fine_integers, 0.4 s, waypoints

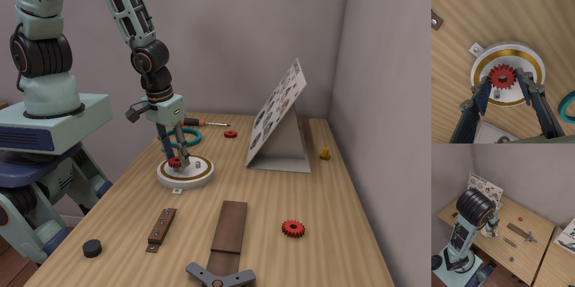R 349 30 76, 10 18 -98, -87 49 0, 48. Base. Camera 600 -701 466, -17 89 -42, 98 19 -1
34941,2954,7641,-14905,25537,1574,4788,0,0,0

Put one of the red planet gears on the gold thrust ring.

34506,3128,7401,-14918,25546,1582,4348,-1,-24,-4
